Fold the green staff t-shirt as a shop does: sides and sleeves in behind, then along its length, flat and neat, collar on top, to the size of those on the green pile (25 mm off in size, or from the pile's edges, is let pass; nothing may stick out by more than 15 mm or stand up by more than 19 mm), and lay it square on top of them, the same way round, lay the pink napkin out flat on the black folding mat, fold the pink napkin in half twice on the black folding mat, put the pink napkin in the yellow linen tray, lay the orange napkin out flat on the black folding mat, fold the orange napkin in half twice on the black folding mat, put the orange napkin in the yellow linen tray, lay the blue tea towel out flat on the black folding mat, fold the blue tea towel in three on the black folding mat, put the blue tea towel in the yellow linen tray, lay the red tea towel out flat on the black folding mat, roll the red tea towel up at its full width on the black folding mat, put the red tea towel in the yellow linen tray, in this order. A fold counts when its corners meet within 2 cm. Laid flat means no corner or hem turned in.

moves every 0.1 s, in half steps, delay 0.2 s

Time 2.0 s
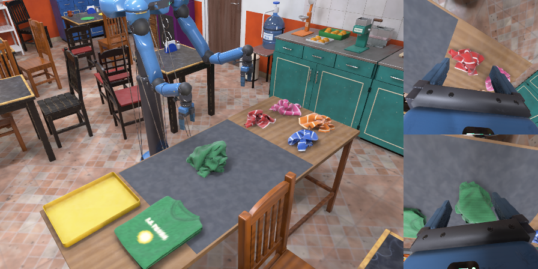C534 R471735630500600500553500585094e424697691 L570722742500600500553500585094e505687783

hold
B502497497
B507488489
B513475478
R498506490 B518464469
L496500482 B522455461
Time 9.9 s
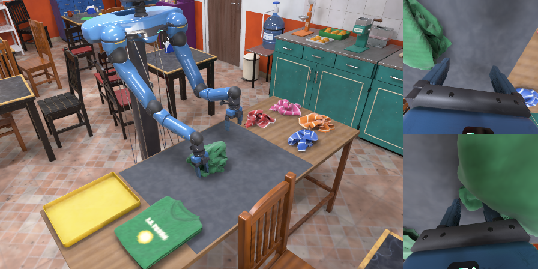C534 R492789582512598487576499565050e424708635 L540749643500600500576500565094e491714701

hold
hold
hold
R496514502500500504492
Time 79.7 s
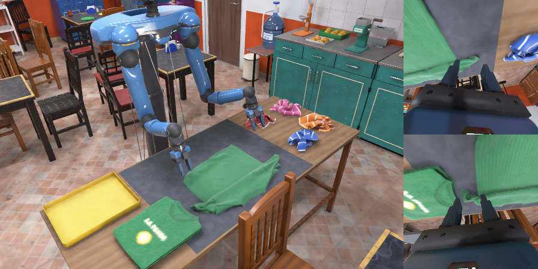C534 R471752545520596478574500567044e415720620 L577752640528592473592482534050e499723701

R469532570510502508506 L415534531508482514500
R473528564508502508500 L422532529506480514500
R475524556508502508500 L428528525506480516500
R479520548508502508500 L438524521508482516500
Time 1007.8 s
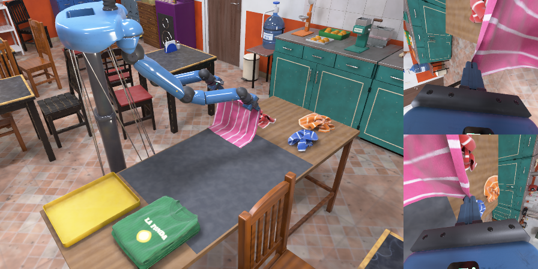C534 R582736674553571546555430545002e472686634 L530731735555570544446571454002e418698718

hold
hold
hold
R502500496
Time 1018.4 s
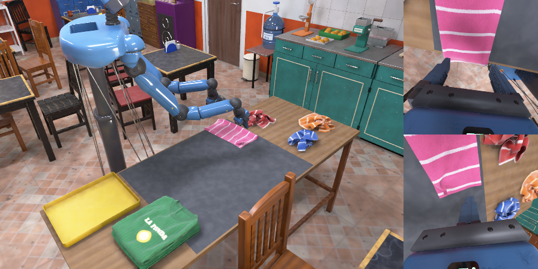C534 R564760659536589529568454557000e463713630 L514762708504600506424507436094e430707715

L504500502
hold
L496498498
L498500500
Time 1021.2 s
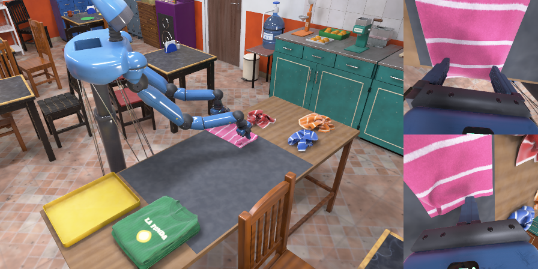C534 R568784663536588529567453557000e468730632 L518785711499600501423500436094e439719717

R498522500 L502520494500500498500
R498520500 L500518494498500498500
R498516500 L500512494
L500508498
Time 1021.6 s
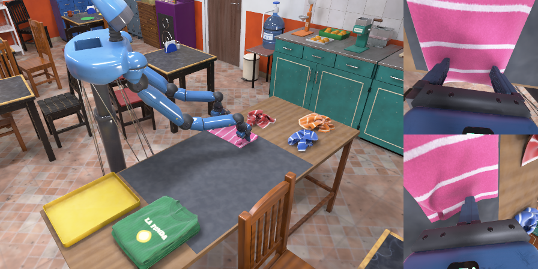C534 R568788663536588530568453557000e468730632 L518789710499600500424500436094e440719717

hold
R502502502 L500502502500504500500
R504504506 L502502504500506500500
R508504510 L502502506500506500500
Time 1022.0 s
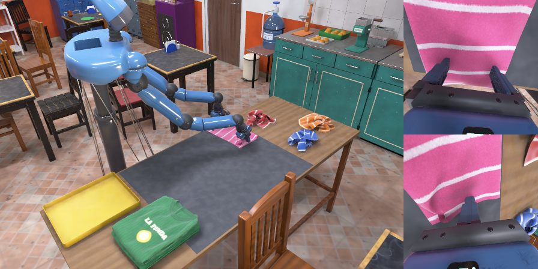C534 R568790663536588530567453557000e468730632 L518791709500600500423500436094e440719717

R512502512 L504502510500508500500
R514502514 L504502512500508500500
R514502516 L504502512500508500500
R514502516 L502502512500508500500
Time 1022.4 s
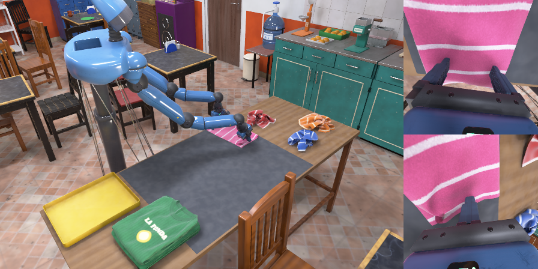C534 R569790664536588530567453557000e470728633 L519791711500600499420500440094e441718717

R516502516 L502502512500508500500
R516504516 L502502512500508500500
R512504514 L504502510500506500500
R510504510 L502502508500506500500
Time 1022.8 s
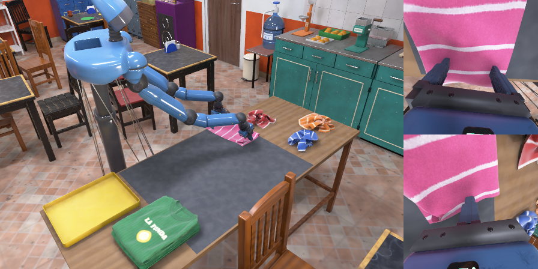C534 R573790668536588530567453557000e474724635 L519791713500600499416500445094e441718718

R508504506 L502502506500508500500
hold
hold
hold
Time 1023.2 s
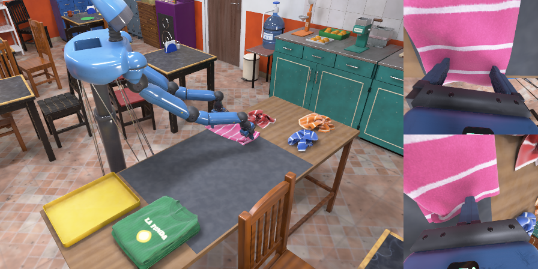C534 R574790670536588530567453557000e477720637 L520791715500600499414500450094e442717719

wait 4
R498504498 L500502496500498500500
R496504494 L500502492500494500500
R492504486 L500502488500492500500
R488504480 L500502484500492500500
R486504476 L500502480500492500500
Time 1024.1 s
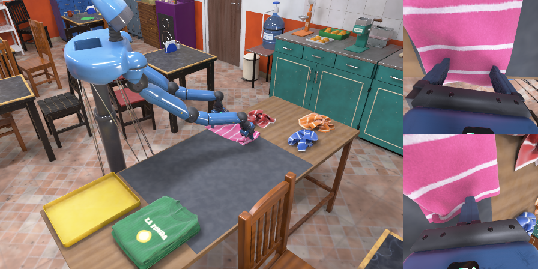C534 R574790669536588530567453557000e476721636 L520791714500600499415500447094e441717719

R486504476 L500502478500492500500
R486504476 L500502480500492500500
R486504478 L498502482500492500500
R486504480 L494502482500494500500
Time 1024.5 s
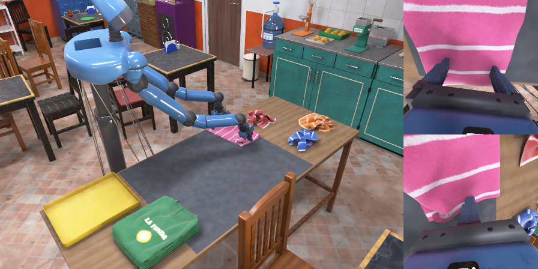C534 R571790665537588530567453557000e473725634 L520791710500600499418500442094e442717717

R486504482 L492502482500494500500
R486502482 L490502482
R486502480 L488502482500496500500
R486504480 L488502482500496500500
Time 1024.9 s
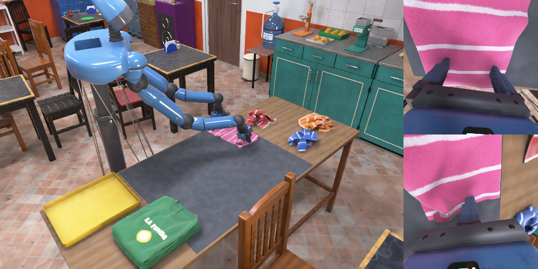C534 R569790661537588530567453557000e469729632 L519791707500600499421500439094e441718716

R488504482 L490502484500496500500
R490504486 L494502486
R494504490 L496502490500498500500
L498502494500498500500
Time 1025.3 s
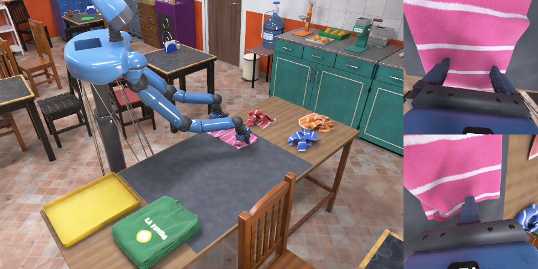C534 R566790657537588530567453557000e466732630 L516791703500600499423500436094e438721714

R498504498
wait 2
R498494498
R496484496
R498474496
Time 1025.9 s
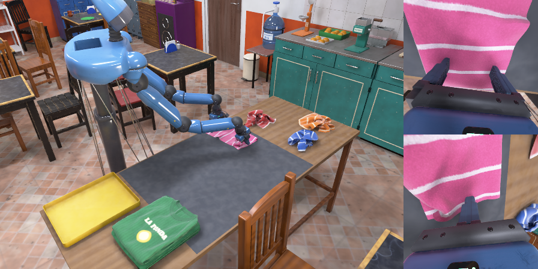C534 R566790656537588530567453557000e465732629 L516791702500600499423500436094e438721714

R500470498500498500500
R498474498492488500500
R496482496484478500500
R494486496482472500500
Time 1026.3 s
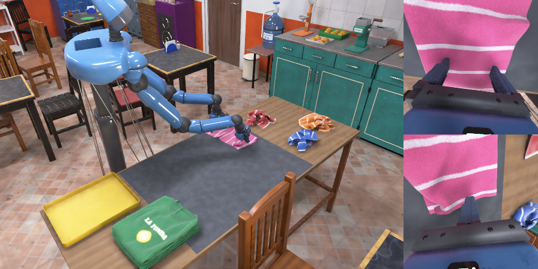C534 R565785655536588530567453557000e464733629 L516791702500600499423500436094e438721714

R492488496482472502500
R490488494482472502500
R488488494482472500500
R488488492482474500500
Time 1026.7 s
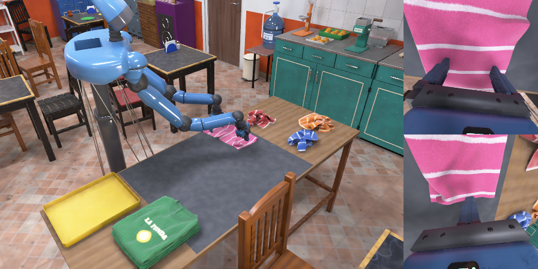C534 R564781654531592525555462574000e467731630 L516791702500600499423500436094e438721714

R488490492482474500500
R488492492480472500500
R488496494480472502500
R490496494482472500500
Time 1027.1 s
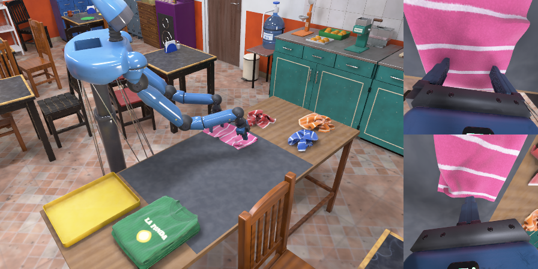C534 R561779653526595518537473589000e467731631 L516791702500600499423500436094e438721714

R490498492482472500500
R490500492484472502500
R488500494486470504500
R488500494486470506500
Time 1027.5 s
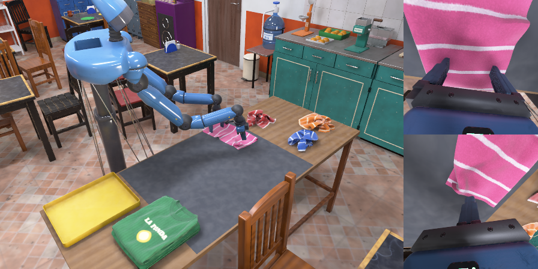C534 R559778651523597509517487598000e467731632 L516791702500600499423500436094e438721714

R486500494488470506500
R488500494488470506500
R488502494486468506500
R488502494486468504500
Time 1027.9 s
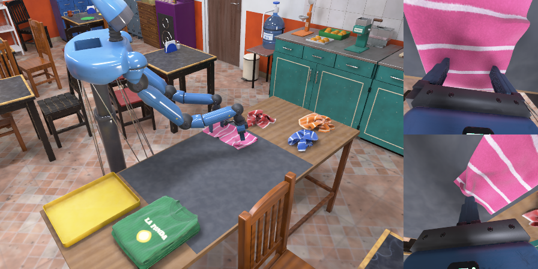C534 R556778650518598504494497600000e467730633 L516791702500600499423500436094e438721714

R488500492488470504500
R488500494488470506500
R490502494486470506500
R492502494486468504500
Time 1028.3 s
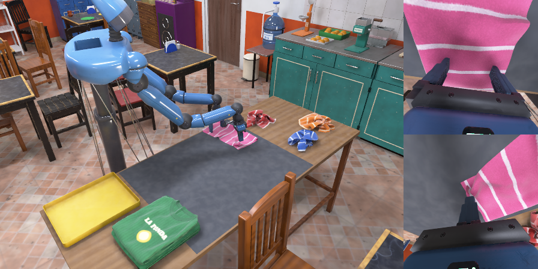C534 R553778648514599498470506595000e467730634 L516791702500600499423500436094e438721714

R494500496488468504500
R494498498488470506500
R498500498488472506500
R500500498492482502500
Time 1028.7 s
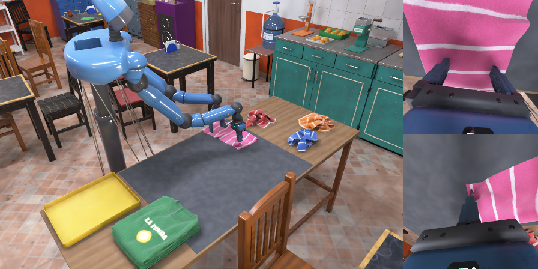C534 R552779647512599492448514584000e467730635 L516791702500600499423500436094e438721714

hold
hold
hold
hold
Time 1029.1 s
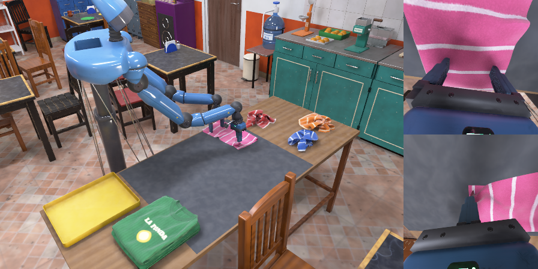C534 R551779647511599487436517575000e467730636 L516791702500600499423500436094e438721714

hold
R498498500
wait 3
R498504498504500504514
R494506496510500508500
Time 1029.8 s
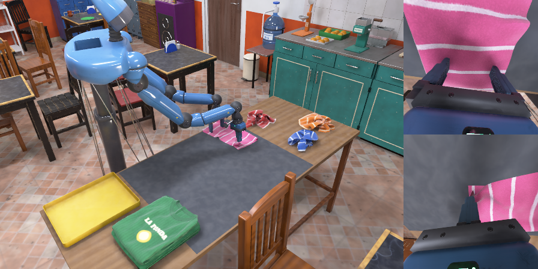C534 R551778647511599487437517575000e467730636 L516791702500600499423500436094e438721714

R492508492512500510500
R490512492512500510522
R492514492512500510500
R492514494510500510500
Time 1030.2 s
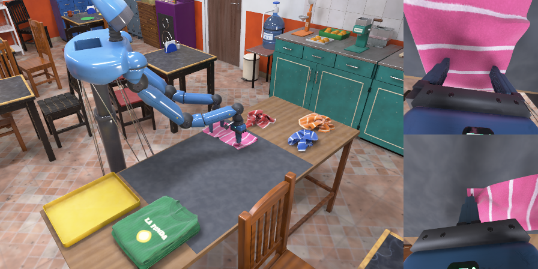C534 R550780646506600494436508576002e468729634 L516791702500600499423500436094e438721714

R494516498506500506500
R498518500
R500520500
R500520500
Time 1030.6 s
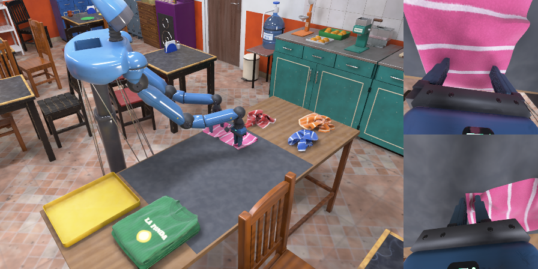C534 R548783645500600500435500576022e469729632 L516791702500600499423500436094e438721714

R500518498
R500516498
R500514500
R498510500
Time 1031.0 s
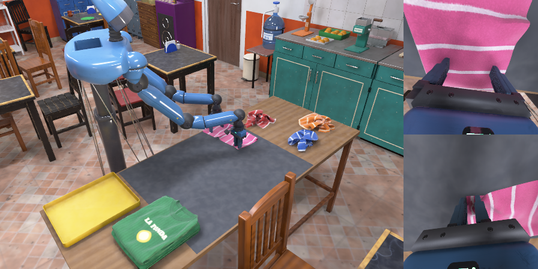C534 R548787644500600500436500576022e469729632 L516791702500600499423500436094e438721714

hold
R500500500
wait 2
R500496500
R500490500500500500504
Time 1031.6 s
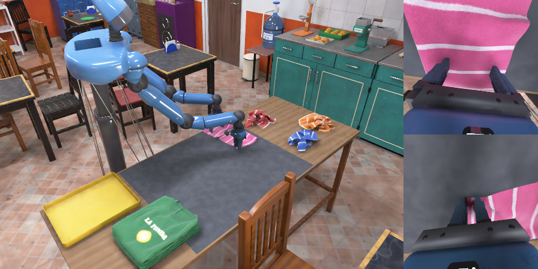C534 R548789644500600500436500576022e469729632 L516791702500600499423500436094e438721714

R500482498
R498476496500500500508
R498474498
R498476500
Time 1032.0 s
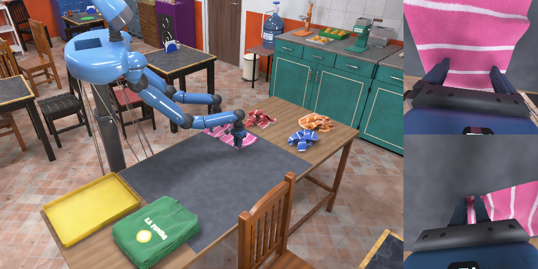C534 R548786644500600500436500576022e469729632 L516791702500600499423500436094e438721714

R500480500
R500488500
R500494500
R500498500
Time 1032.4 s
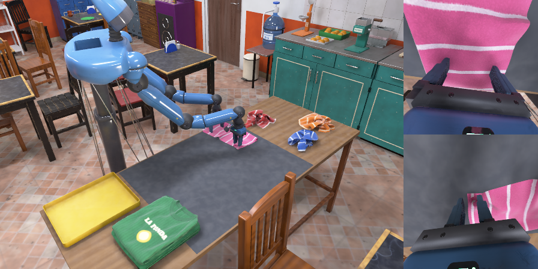C534 R548782644500600500436500576030e469729632 L516791702500600499423500436094e438721714

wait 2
R502504498498500498500
R504510496496500496500 L498504500
R502518496494500496500
R502520494494500496500
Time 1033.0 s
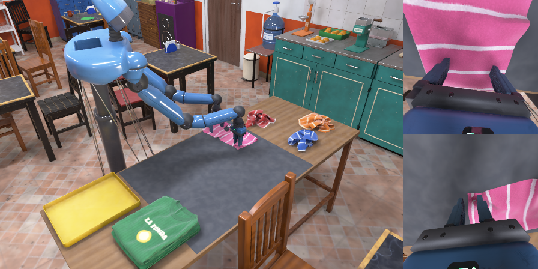C534 R548781644501600499436501576030e469729632 L516791702500600499423500436094e438721714

R504522496494500494500
R504520496494500494500
R502518498 L500506500
R500516500
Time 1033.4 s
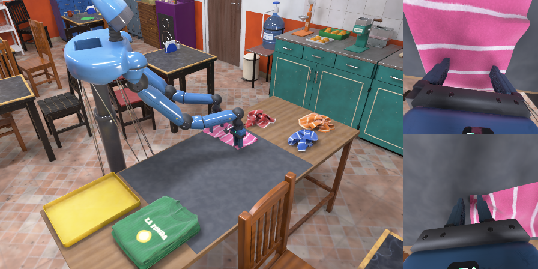C534 R549786643504600495436507576030e467730633 L516791702500600499423500436094e438721714

R500512500
R500508500
R502506500
hold
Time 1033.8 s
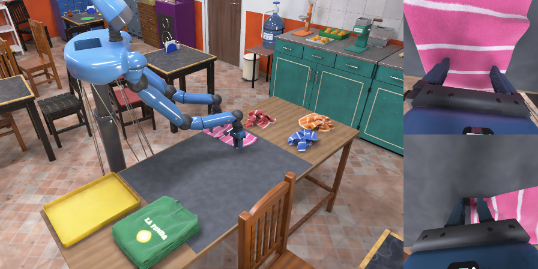C534 R549789643506600494436509576030e467731633 L516791702500600499423500436094e438721714

hold
R502500498
R506502494
R508502492
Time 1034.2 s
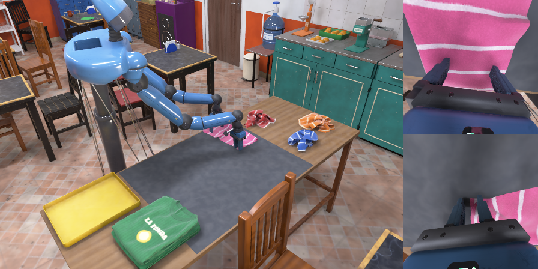C534 R549790643506600494436508576030e467731633 L516791702500600499423500436094e438721714

R508500490
R510500488
R510500486
R510502486
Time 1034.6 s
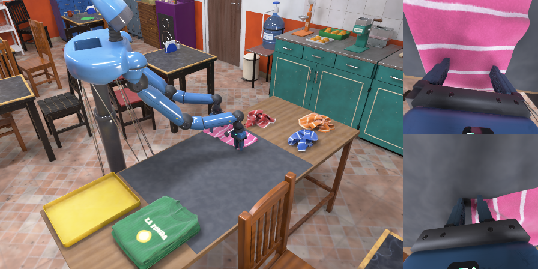C534 R550790641506600494436508576030e468730632 L516791702500600499423500436094e438721714

R510502488
R510500488
R510500488
R508502490
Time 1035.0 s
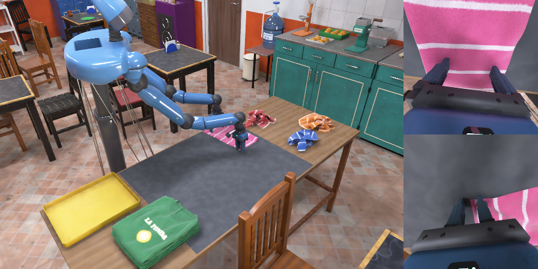C534 R552790638506600494436508576030e470728631 L516791702500600499423500436094e438721714

R506502494
hold
hold
hold
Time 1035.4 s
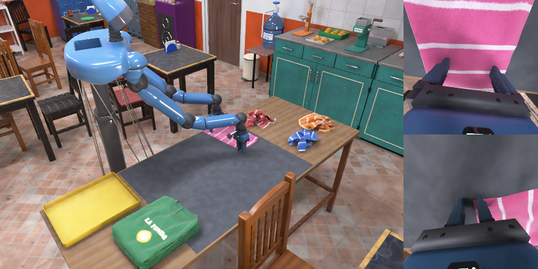C534 R554790636506600494436508576030e471727630 L516791702500600499423500436094e438721714

hold
R502500498
R504500496
R506502494
R506502492
R508500492
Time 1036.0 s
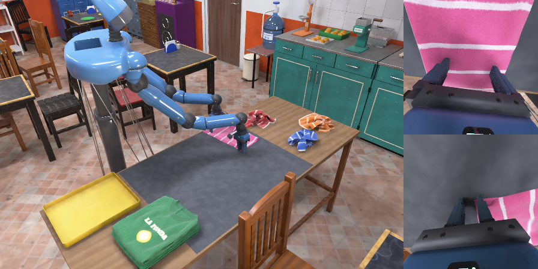C534 R554790636506600494436508576030e472727630 L516791702500600499423500436094e438721714

R508500490
R508502490
R508502490
R506500492
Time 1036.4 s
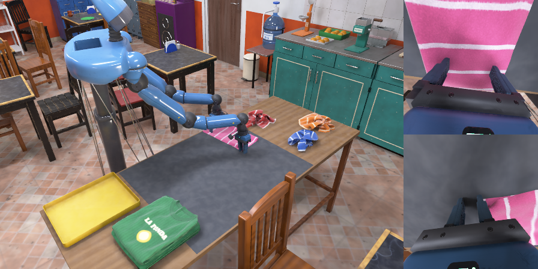C534 R556790634506600494436508576030e473725629 L516791702500600499423500436094e438721714

R504500496
hold
R502500500
hold
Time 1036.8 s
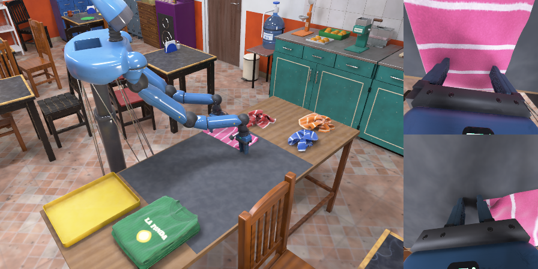C534 R557790632506600494436508576030e474724629 L516791702500600499423500436094e438721714

hold
R502496496
R504492494
R504488492
R504486492500502500500
R500482496502514502500
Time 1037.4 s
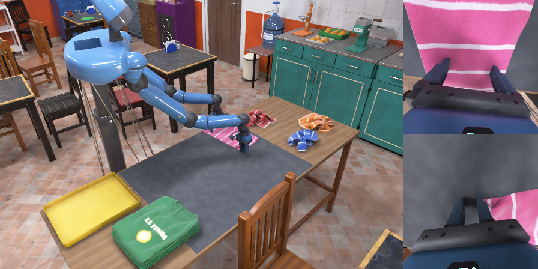C534 R557789631506600494436509576030e475724628 L516791702500600499423500436094e438721714

R496476498504528502500
R494470498506534502500
R492468500506534504500
R492468500504534504500
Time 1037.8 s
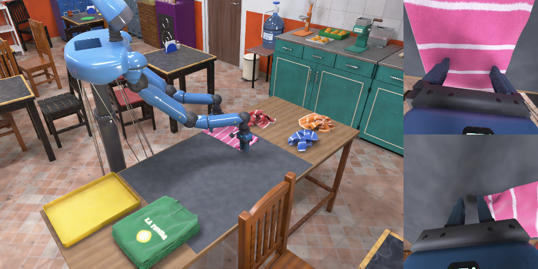C534 R557785630505600495444507583030e475724628 L516791702500600499423500436094e438721714

R492468500504534502500
R494476500506534502500
R496484500506530504500
R498492500502518502500
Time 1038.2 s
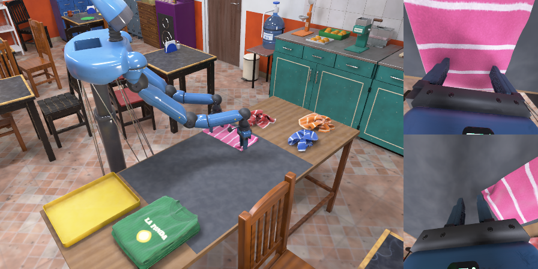C534 R555778630502600498468503595030e475724627 L516791702500600499423500436094e438721714

R500498500500506500500
hold
hold
hold
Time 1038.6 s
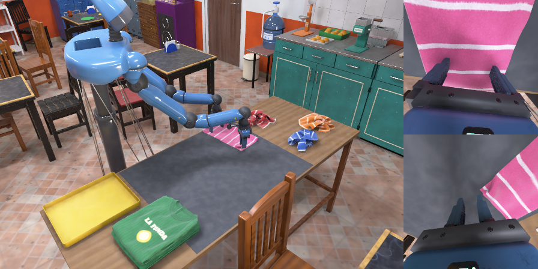C534 R554775630500600500482500598030e475724626 L516791702500600499423500436094e438721714

L498498500
L498490500
L500476500
L496464500500500498488
L478458500502500496500
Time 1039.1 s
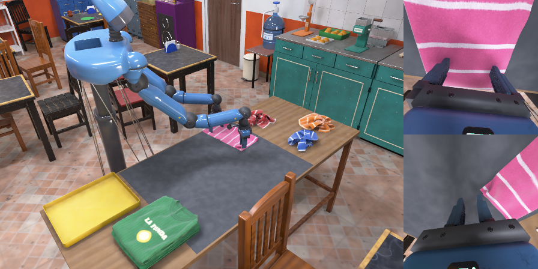C534 R555776630500600500482500598030e475724626 L516790702500600499423500436094e437722714

L458454499506500496476
L440452499506500494500
L426456499506500494469
L422470501506500494500
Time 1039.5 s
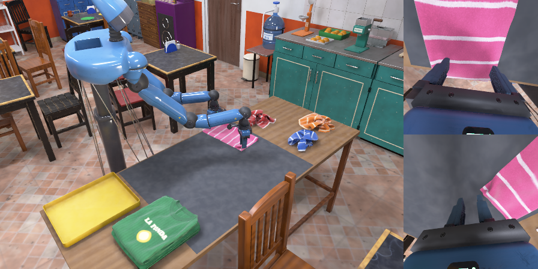C534 R555776630500600500482500598030e475724626 L511781702503600501423503436094e431728714

L422482501506500494487
L422490501506500494500
L428492503506498494493
L444496503506498494500
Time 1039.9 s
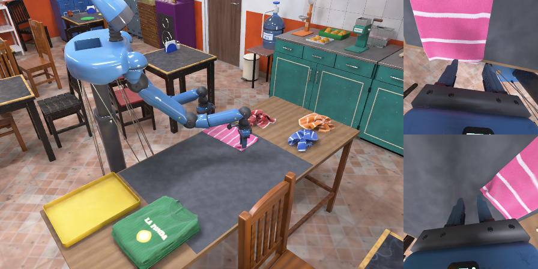C534 R555776630500600500482500598030e475724626 L495774702508599505424510436057e415739714

L462498503506500496500
L480500502504500498500
L494500500502500500500
hold
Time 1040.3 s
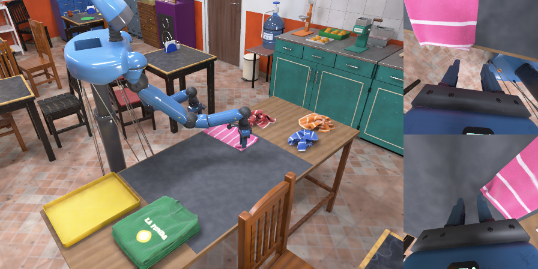C534 R555775630500600500482500598030e475724626 L483772703513599510425516436050e403745715

hold
L500500500
hold
hold
